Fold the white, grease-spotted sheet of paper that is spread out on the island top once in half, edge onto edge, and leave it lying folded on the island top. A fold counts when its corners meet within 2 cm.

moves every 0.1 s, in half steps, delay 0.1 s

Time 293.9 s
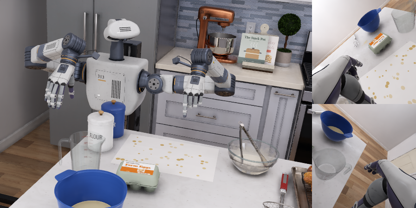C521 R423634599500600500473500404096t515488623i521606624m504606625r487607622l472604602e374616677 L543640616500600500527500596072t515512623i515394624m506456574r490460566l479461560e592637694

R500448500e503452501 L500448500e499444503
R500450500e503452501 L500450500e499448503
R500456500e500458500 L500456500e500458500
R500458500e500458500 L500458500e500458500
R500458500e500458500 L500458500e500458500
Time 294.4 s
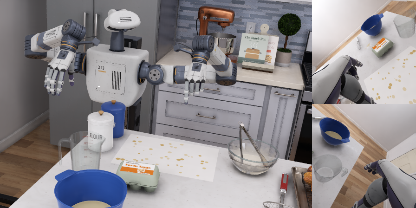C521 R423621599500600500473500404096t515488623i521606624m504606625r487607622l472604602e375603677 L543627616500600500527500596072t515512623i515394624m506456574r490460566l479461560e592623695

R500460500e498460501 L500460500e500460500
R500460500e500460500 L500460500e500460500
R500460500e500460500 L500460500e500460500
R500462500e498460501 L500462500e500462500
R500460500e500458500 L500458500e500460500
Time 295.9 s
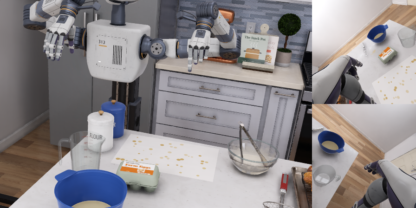C521 R423588599500600500473500404096t515488623i521606624m504606625r487607622l472604602e375571677 L543595616500600500527500596072t515512623i515394624m506456574r490460566l479461560e592591695

R500460500e500460500 L500460500e500460500
R500460500e500460500 L500460500e500460500
R500462500e498462501 L500462500e500462500
R500462500e500460500 L500462500e500462500
R500462500e500462500 L500462500e500462500
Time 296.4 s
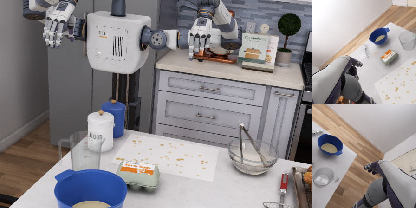C521 R423578599500600500473500404096t515488623i521606624m504606625r487607622l472604602e375560677 L543584616500600500527500596072t515512623i515394624m506456574r490460566l479461560e592580695

R500460500e500462500 L500460500e500462500
R500462500e500462500 L500460500e500462500
R500462500e500462500 L500462500e500462500
R500466500e497464499 L500468500e502468499
R500474500e495468498 L500476500e502478495
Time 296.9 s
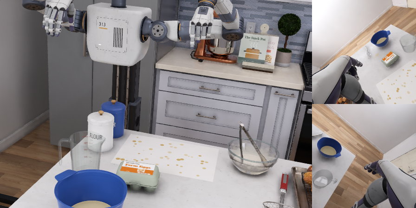C521 R423567599500600500473500404096t515488623i521606624m504606625r487607622l472604602e375550677 L543574616500600500527500596072t515512623i515394624m506456574r490460566l479461560e592570695

R500484500e496478500 L500484500e500486496
R500492500e498490501 L499492498e499492498
hold
L500498500
hold
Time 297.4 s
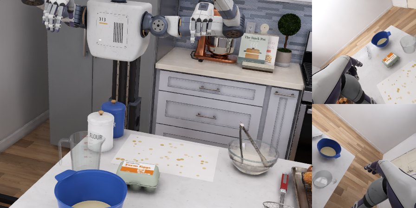C521 R423565599500600500473500404096t515488623i521606624m504606625r487607622l472604602e374547677 L542572616500600500527500596072t515512623i515394624m506456574r490460566l479461560e592568694

R500498500
hold
L500498500 B500500503
B500498511
B500496521
B500495532
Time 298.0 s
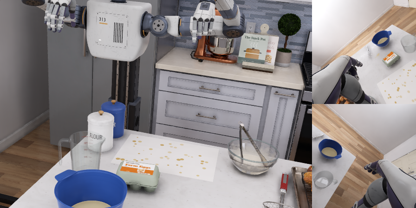C521 R427565598500600500476500403096t515488623i521606624m504606625r487607622l472604602e376547675 L546572619500600500524500597072t515512623i515394624m506456574r490460566l479461560e593568699

B500493542
B499491551
B499490560
B499489565
B498488571
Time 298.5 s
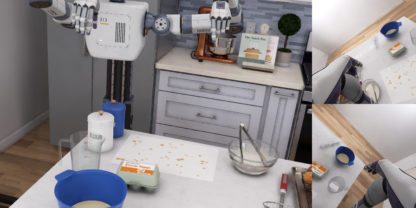C521 R454565596500600500496500400096t515488623i521606624m504606625r487607622l472604602e388547660 L566572640500600500504500600072t515512623i515394624m506456574r490460566l479461560e596569728

B497487574
B496487578
B495487578
B494487578
B494488576
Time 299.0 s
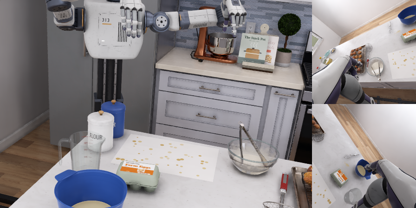C521 R493565604500600500525500403096t515488623i521606624m504606625r487607622l472604602e411547647 L587572679500600500475500597072t515512623i515394624m506456574r490460566l479461560e590569771

B494489573
B494490568
B494492561
B494493554
B495494545
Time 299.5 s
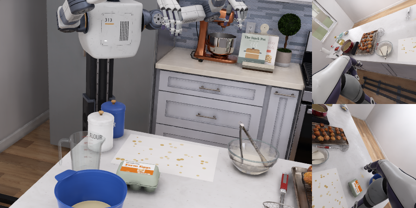C521 R523565621500600500548500412096t515488623i521606624m504606625r487607622l472604602e433547642 L595572717500600500452500588072t515512623i515394624m506456574r490460566l479461560e576569807

B496496536
B497498526
B498499516
hold
hold
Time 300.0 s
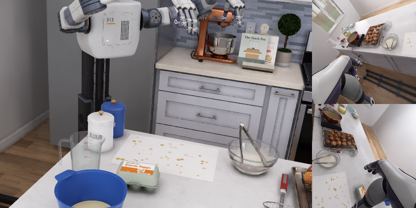C521 R532565629500600500556500417096t515488623i521606624m504606625r487607622l472604602e441547642 L597572731500600500444500583072t515512623i515394624m506456574r490460566l479461560e569568819

hold
hold
hold
hold
hold
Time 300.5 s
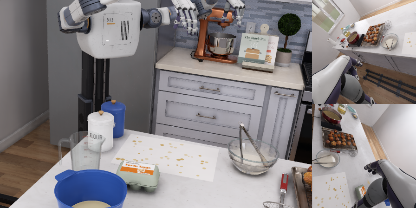C521 R532565629500600500555500417096t515488623i521606624m504606625r487607622l472604602e441547642 L596572731500600500445500583072t515512623i515394624m506456574r490460566l479461560e569568819

L502506495497498503500
L507520486492492512500
L511538476486484523500
L516556467482476534500
L520572456478468544500
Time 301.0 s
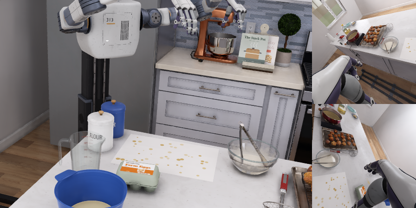C521 R532565629500600500555500417096t515488623i521606624m504606625r487607622l472604602e441547642 L598579726485598490436498577072t515512623i515394624m506456574r490460566l479461560e571574818

L523588447474460557500
L520600439473456564500e510560487
L516614432474450570500e510576478
L512620427475446574500e507580475
L507634425480442580500e502578475
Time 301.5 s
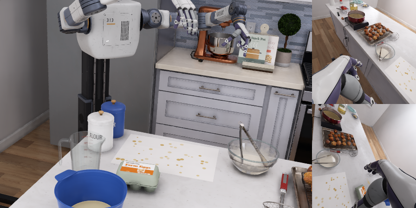C521 R532565629500600500555500417096t515488623i521606624m504606625r487607622l472604602e441547642 L601606708444568453419467548072t515512623i515394624m506456574r490460566l479461560e573590814

L501642426484440583500e499576472
L491644430488440584500e494578472
L482642438493444579500e491572473
L472640445498448575500e488566472
L467628453501452567500e486558473
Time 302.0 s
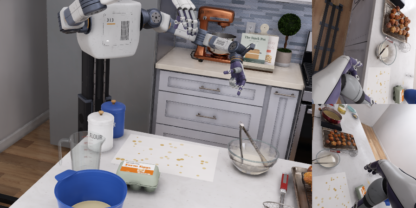C521 R532565629500600500555500417096t515488623i521606624m504606625r487607622l472604602e441547642 L598642688447517417448416516072t515512623i515394624m506456574r490460566l479461560e571611806

L463618459502458560500e485552476
L464598468502464551500e488542477
L468580477505472541500e490532482
L474560485504480529500e492524486
L483536492503488518500
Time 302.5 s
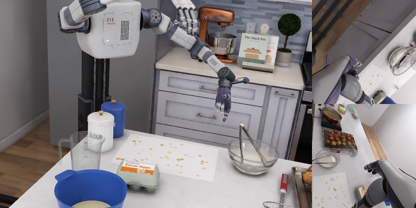C521 R532565629500600500555500417096t515488623i521606624m504606625r487607622l472604602e441547642 L590666679471500404487401504072t515512623i515394624m506456574r490460566l479461560e568622800

L492514497
L497504499
L500500500500500500500
hold
Lt500498501i500502501
R491518499500496500500 L502506495t500488501i500511501
R478542499500492500500 L503514488i500512501
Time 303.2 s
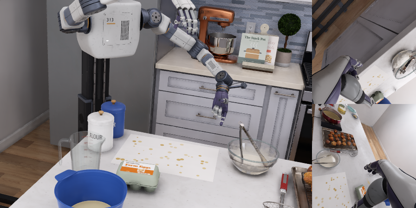C521 R532565629500600500556500417096t515488623i521606624m504606625r487607622l472604602e440548641 L590668679473500404491400503070t515511623i515396624m506456574r490460566l479461560e567623799

R467564495500488500500 L503522481t500487501i500513500
R460578493500486500500 L504528479i500512500
R457584497502484499500 L503530477t500494498i500514500
R457584501502484499500 L504532479t500491499i500513500
R458582503500484500500 L505532481t500489500i500512500
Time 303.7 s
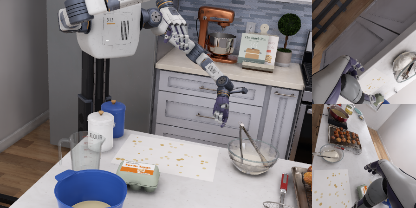C521 R522584628500600500566500425096t515488623i521606624m504606625r487607622l472604602e425560631 L590675674472500404491400503042t515495624i516419625m506456574r490460566l479461560e565629792

R458584503501484502500 L503532481t500488500i500512500
R459584500501484502500 L501534482t500489500i500504500
R458584499500484500500 L501534482t500491500i500504500
R458582499502484499500 L499534483i500501500
R457582501502484499500 L497534484t501491498i501514497m500500499r500500498l500500499
